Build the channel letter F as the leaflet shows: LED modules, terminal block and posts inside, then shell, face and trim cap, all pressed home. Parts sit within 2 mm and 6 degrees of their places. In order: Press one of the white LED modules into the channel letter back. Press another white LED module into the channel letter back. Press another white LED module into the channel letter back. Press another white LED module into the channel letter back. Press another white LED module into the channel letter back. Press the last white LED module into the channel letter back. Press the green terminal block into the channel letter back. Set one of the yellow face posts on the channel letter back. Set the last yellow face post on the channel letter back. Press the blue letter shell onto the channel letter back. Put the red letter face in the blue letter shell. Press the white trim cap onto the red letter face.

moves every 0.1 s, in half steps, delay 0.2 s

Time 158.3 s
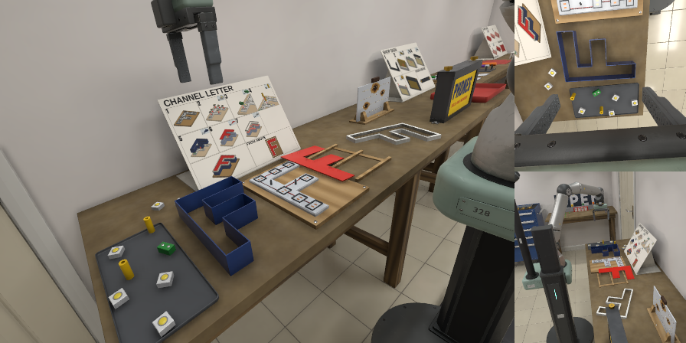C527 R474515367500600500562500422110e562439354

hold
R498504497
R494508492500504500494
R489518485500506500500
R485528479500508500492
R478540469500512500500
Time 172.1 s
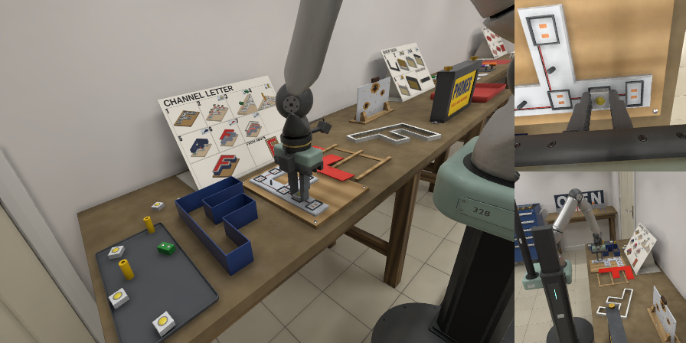C527 R517589381500600500562500422023e552448370

hold
hold
hold
hold
R500504500
R500500500
R500498500
R500496500
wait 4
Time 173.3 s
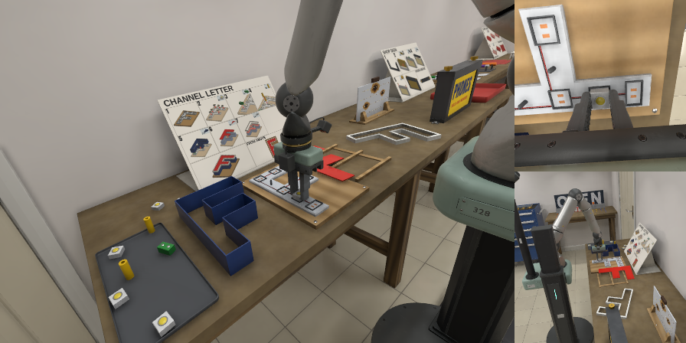C527 R517589381500600500562500422023e553448370

hold
R500496500
R500494500
R500492500
R498490501
R500490500
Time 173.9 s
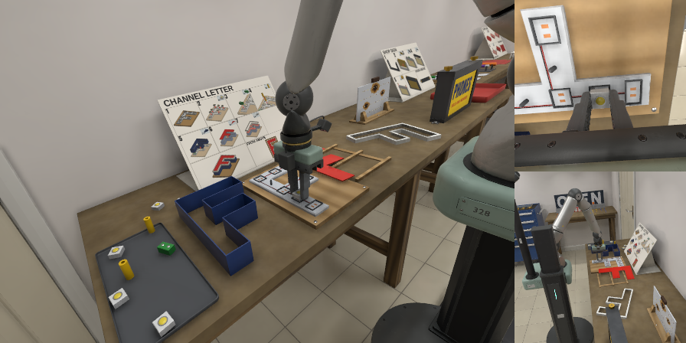C527 R517588381500600500562500422023e553447370

R500494500
R500502500
R500508500
R500510500
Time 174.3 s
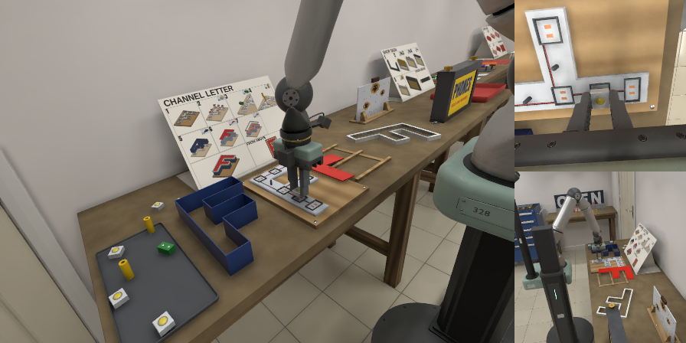C527 R516586382500600500562500422023e555446369

R500510500
R500510500
R500508500
R500504500
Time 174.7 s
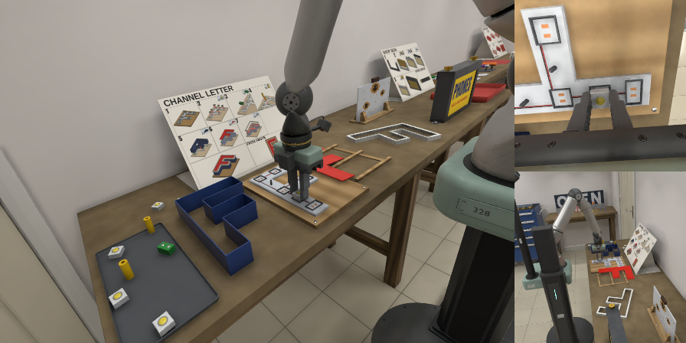C527 R516588382500600500562500422023e553447370

R500502500500500500514
R500502500500500500508
hold
hold
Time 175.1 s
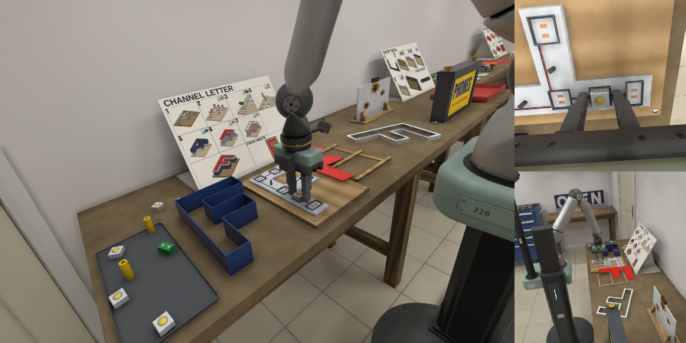C527 R516589381500600500562500422037e552448370

hold
R500498500
R500496500
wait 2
R500500500500500500469
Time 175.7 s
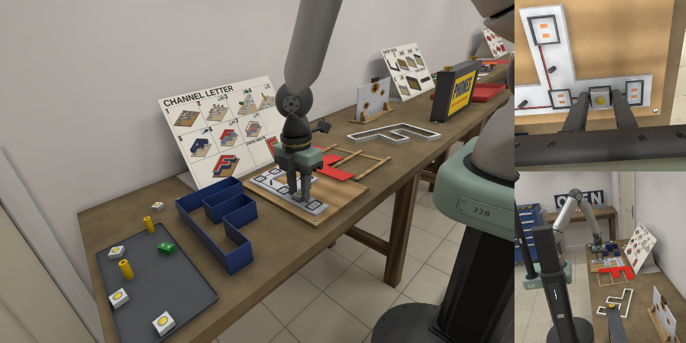C527 R516589382500600500562500422031e553448370

hold
hold
hold
hold
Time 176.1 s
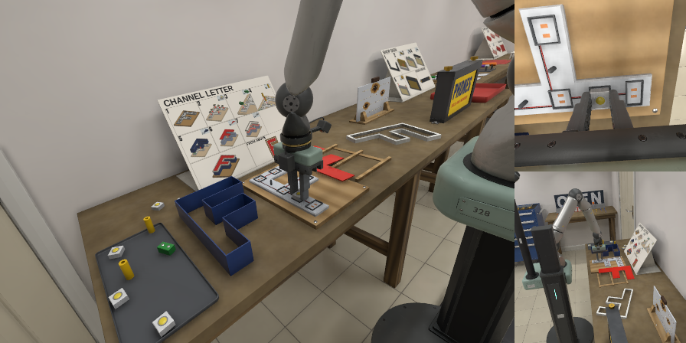C527 R516589381500600500562500422023e553448370

hold
R500502500
hold
R500504500
hold
R500504500
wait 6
R500506500
R500508500
hold
hold
R500506500
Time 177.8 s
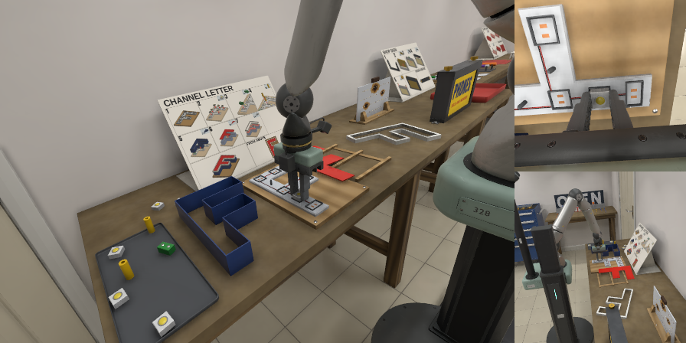C527 R517589381500600500562500422023e552448370

hold
R500504500
R500502500
hold
R500500500
hold
hold
hold
hold
hold
hold
hold
hold
hold
R500498500
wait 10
R500496500
hold
hold
hold
R500496500
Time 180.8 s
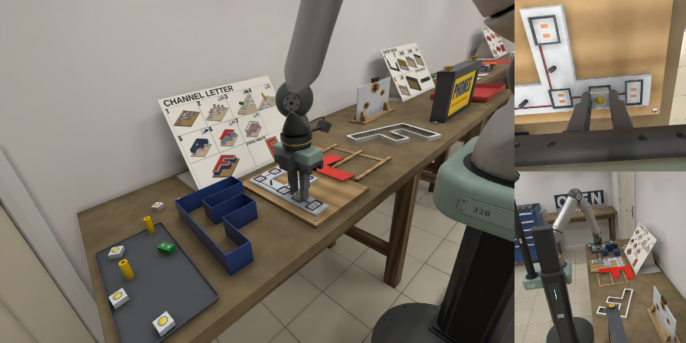C527 R516588381500600500562500422023e553448370

R500490500
R500488500
R500490500
R500494500
hold
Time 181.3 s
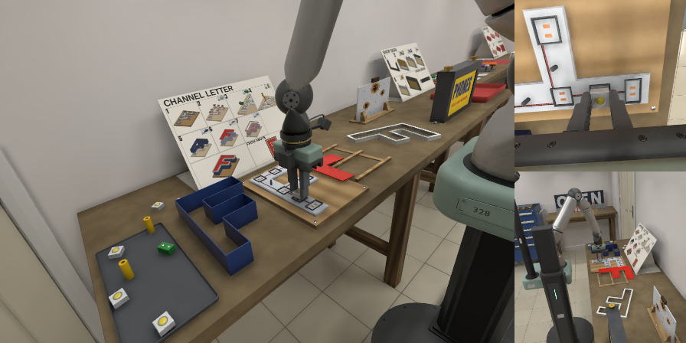C527 R516587381500600500562500422023e554447369

R500502500
R500506500
R500508500
R500510500
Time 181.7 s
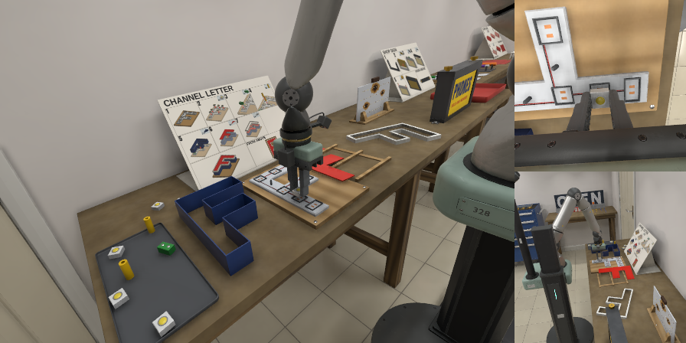C527 R517586381500600500562500422023e555446369

hold
hold
hold
hold
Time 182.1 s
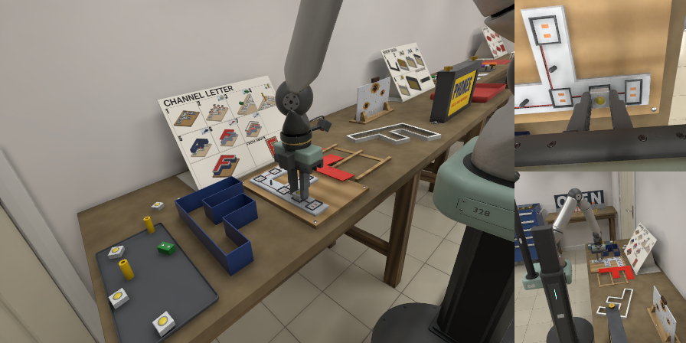C527 R516588381500600500562500422023e553447370

R500502500
R500504500
R500504500
R502504499
R502504499
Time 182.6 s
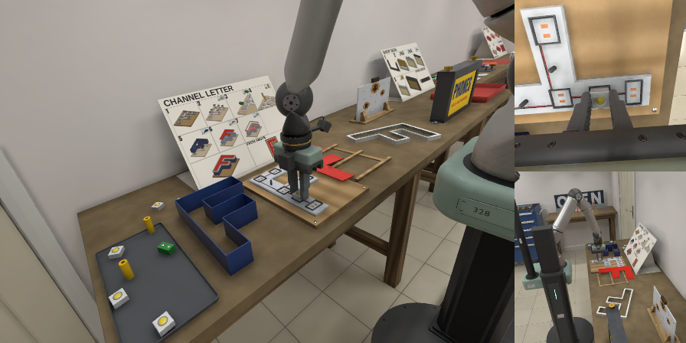C527 R516588381500600500562500422023e553448370

R500504500
R500506500
R500506500
R500506500
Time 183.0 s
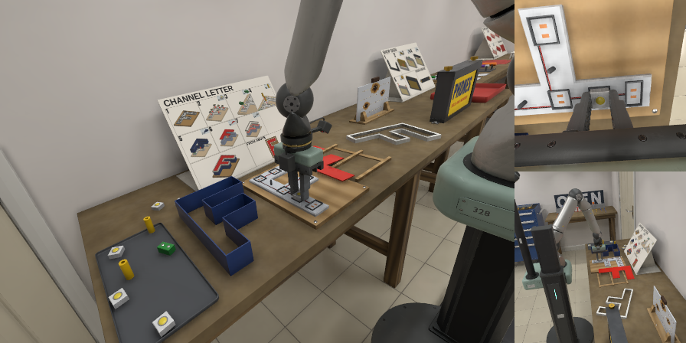C527 R517589381500600500562500422023e553448370

R500508500
hold
R500510500
R500512500
hold
R500500500
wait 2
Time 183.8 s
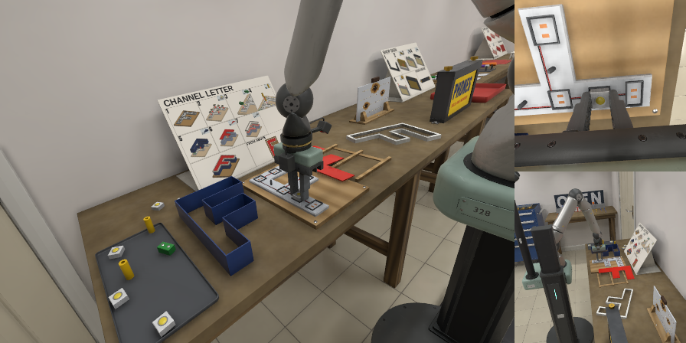C527 R517589381500600500562500422023e552448370

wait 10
R500498500
hold
R500500500
hold
hold
hold
hold
hold
R500500500500500500515
hold
hold
hold
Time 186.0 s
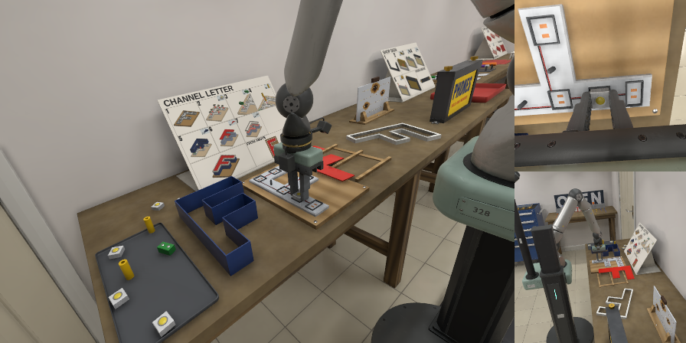C527 R517589381500600500562500422034e553448370

R500498500
R500488500
R500476500
R499462498
R491454491
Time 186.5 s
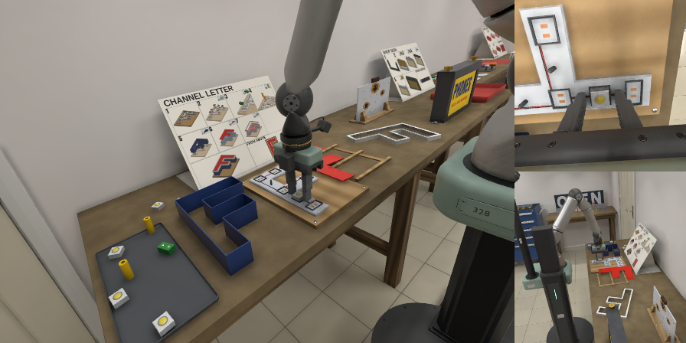C527 R516588381500600500562500422038e553447370

R472450478
R451456467500498500500
R431472453498496501500
R421488446498496501500
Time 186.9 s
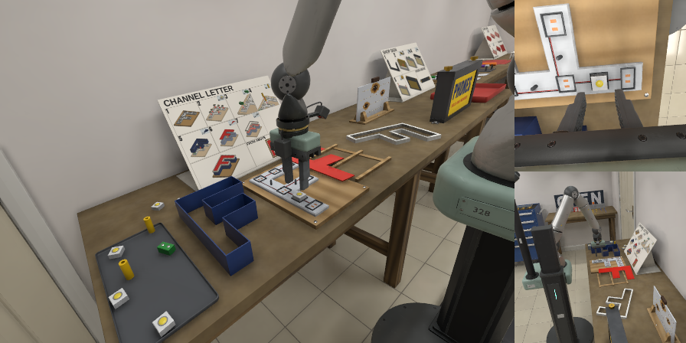C527 R514578379500600500562500422038e559442366

R419498443498496501500
R420502445498496501500
R418502446498496501500
R418502446500496503500
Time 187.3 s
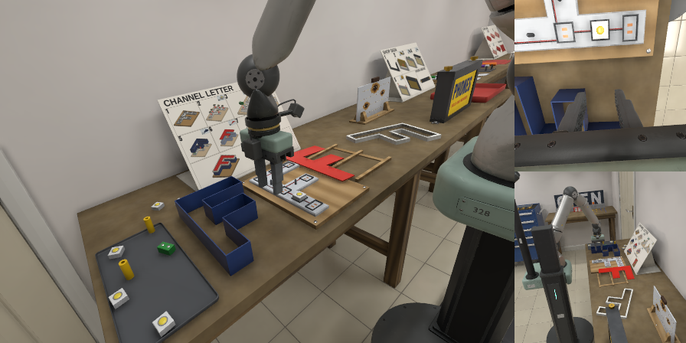C527 R499574369500600499565500424038e554445360

R419500447500496503500
R419500447497496502500
R418500446497496502500
R418500446500496503500
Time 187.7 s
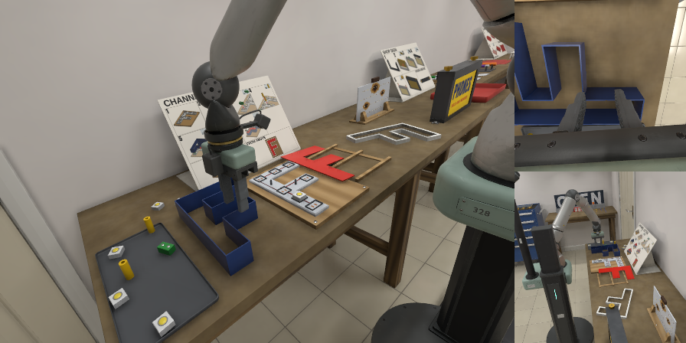C527 R481575357499600499567500426038e544452355

R418500446500496503500
R419502447500496503500
R421502446498496504500
R422502443497496502500
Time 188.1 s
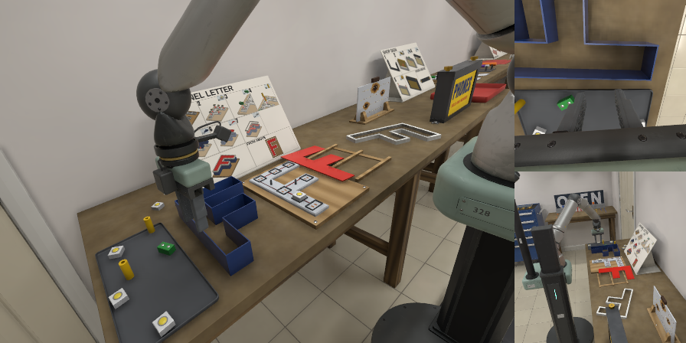C527 R461574343497600497569500428038e534461350

R420502445498496501500
R419506447500496503500
R429518450
R443532460
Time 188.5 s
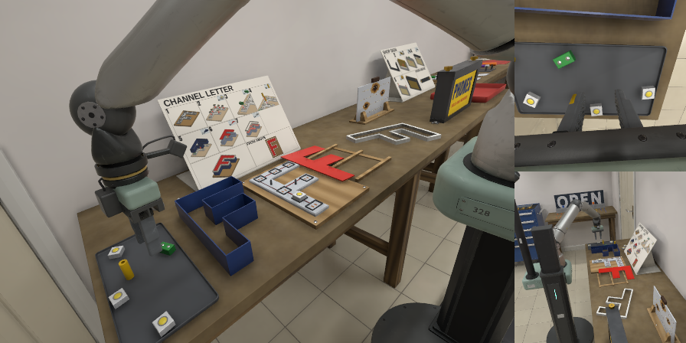C527 R443575331497600496572499430038e524474344

R465544476
R485544489498498501500
R494534499
R498522501
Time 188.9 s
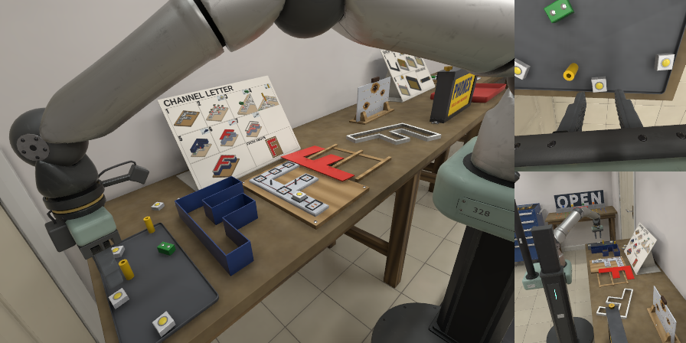C527 R430581322496600496572500431038e517492338

hold
R500502500
hold
hold
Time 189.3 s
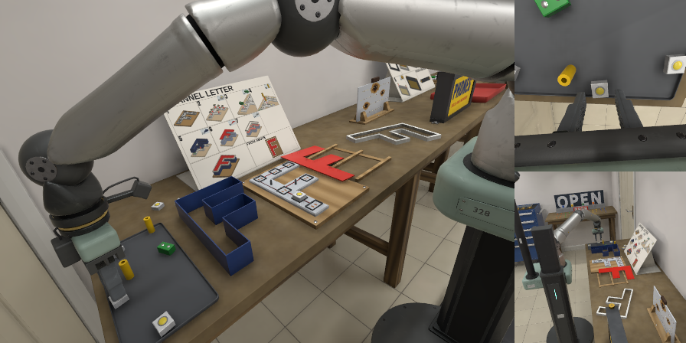C527 R430587322496600495573500432038e516495338

hold
hold
R500502500
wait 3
R500502500
R500506500
R500512500
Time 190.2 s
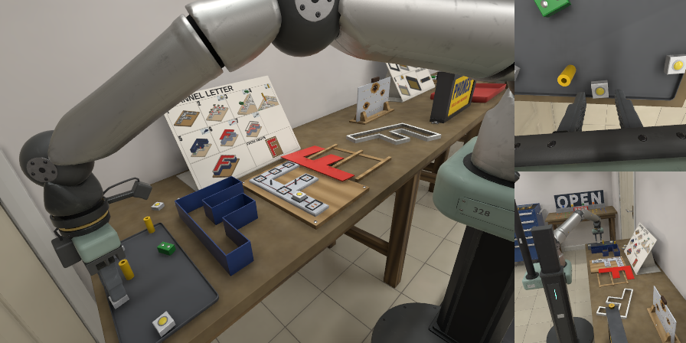C527 R430587322496600495573500431038e516495338

R500516500500502500500
R498518501
R498516501
R500514500
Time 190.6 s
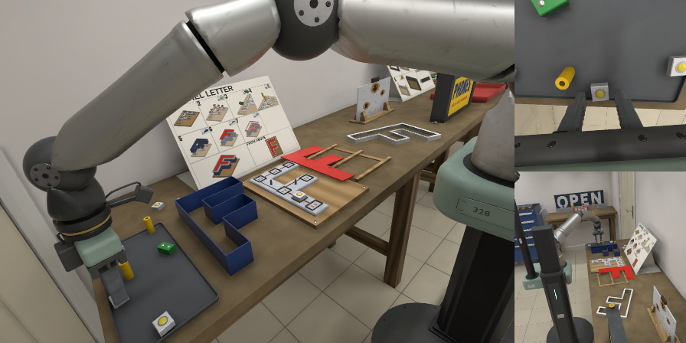C527 R430589322496600495572500431038e515497338

R500510500
R499504498501500502500
hold
hold
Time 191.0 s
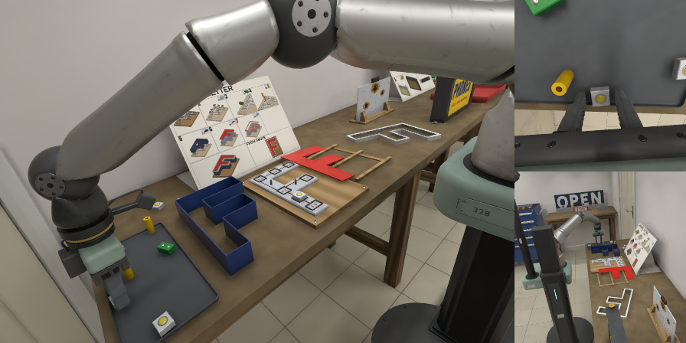C527 R430592322496600495572500431038e515499338

R501500502500500500462
hold
hold
hold
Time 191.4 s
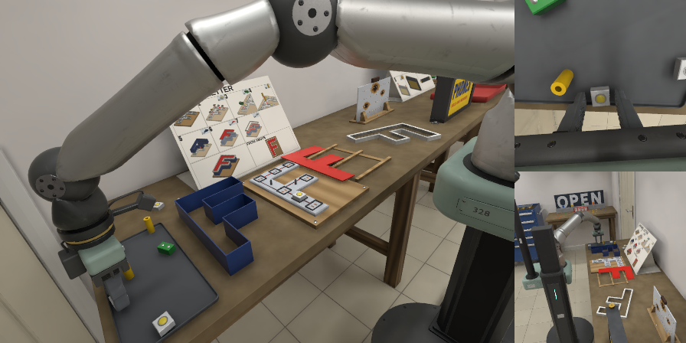C527 R430592322495600495572500431036e515498338

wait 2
R499490498
R500480500
R500464500
R501452502
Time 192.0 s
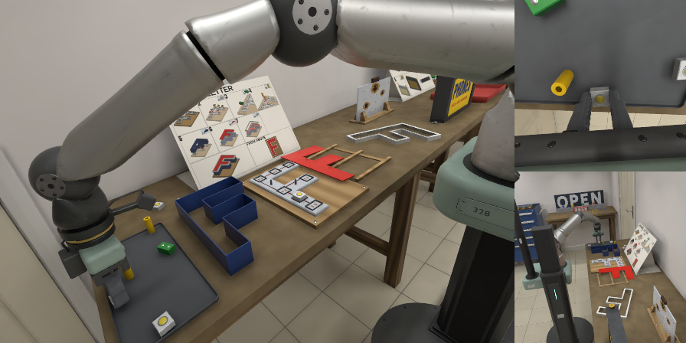C527 R429592322495600495572500431023e515498338

R508440507
R519436516
R540448535499502498500
R559470551499504498500
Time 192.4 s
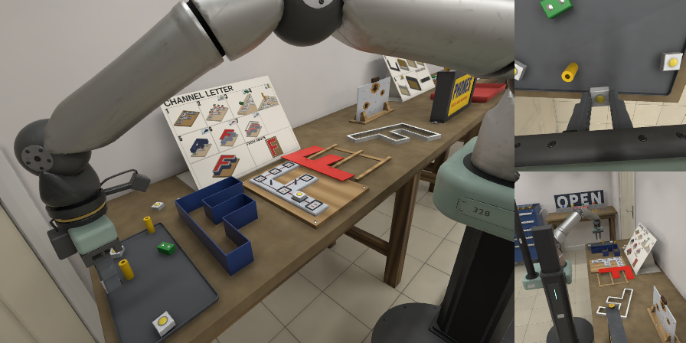C527 R430581323495600495572501431023e517491339

R568488559
R570496563500502500500
R570500563502504499500
R569500561502504499500
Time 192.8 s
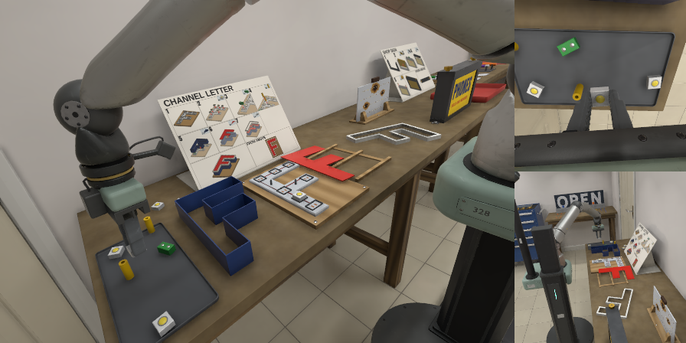C527 R440574331495600495571500430023e525474345

R569500561499504498500
R570500563499504498500
R570500563
R569500561502504499500
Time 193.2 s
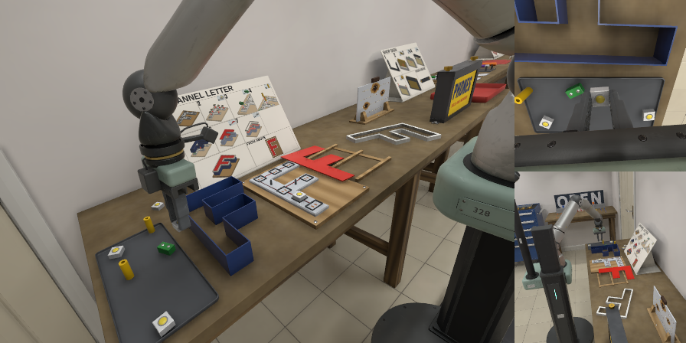C527 R458574347495600495569500427023e534462353

R570500563
R570502563500504500500
R570502563
R570500563499504498500
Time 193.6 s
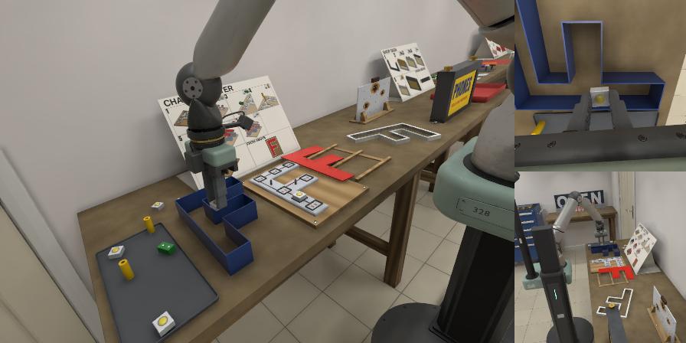C527 R473574361495600496567500426023e543453359

R570500563500504497500
R570500563502504499500
R569500561
R568502559500502500500
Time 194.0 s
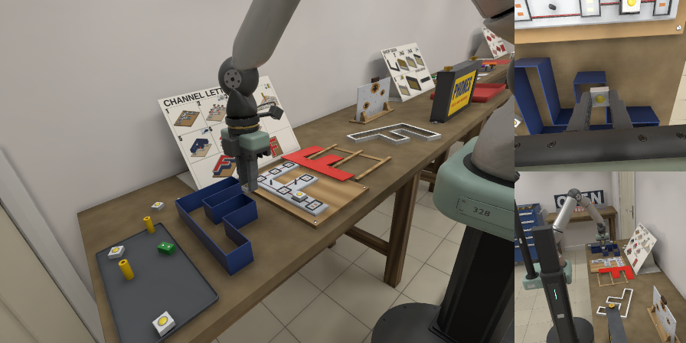C527 R489574375495600496565500424023e551448366

R562518554
R550534545499502498500
R530544528
R513544511
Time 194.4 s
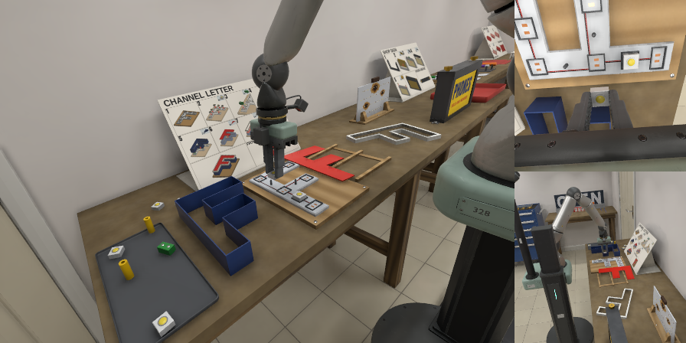C527 R504576388494600496563500423023e559445373

R503536500
R500524500
R500512500
hold
